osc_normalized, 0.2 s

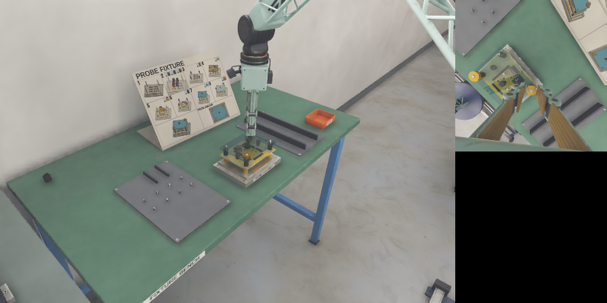R 898 -261 118, 0 0 -100, 66 -75 0, 34. Base. Camera 277 534 710, 55 -60 -57, -73 -68 1

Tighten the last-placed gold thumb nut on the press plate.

[0.003, -0.003, 0.081, 0.000, -0.002, 0.013, 0.53, 0.000, 0.000, 0.000]
